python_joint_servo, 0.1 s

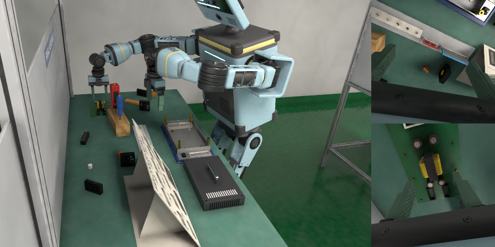R joints 94 52 -95 60 92 -77 -69, 548 -484 82, 0 1 -100, -97 23 0, 58. L joints 111 17 -92 96 99 -89 79, 433 25 235, 0 0 -100, 0 100 0, 110. Torso joints 499. Base. Camera 955 1192 806, -45 -76 -46, -88 48 6
right.servo_j([1.640, 0.908, -1.663, 1.042, 1.609, -1.349, -1.211])
right.gripper.move(0.058)
left.servo_j([1.939, 0.298, -1.613, 1.675, 1.721, -1.559, 1.375])
left.gripper.move(0.110)
torso.move(0.499)
base.move(0.000, 0.000, 0.000)

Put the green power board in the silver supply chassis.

right.servo_j([1.640, 0.907, -1.663, 1.040, 1.609, -1.350, -1.212])
left.servo_j([1.939, 0.298, -1.613, 1.674, 1.721, -1.560, 1.374])
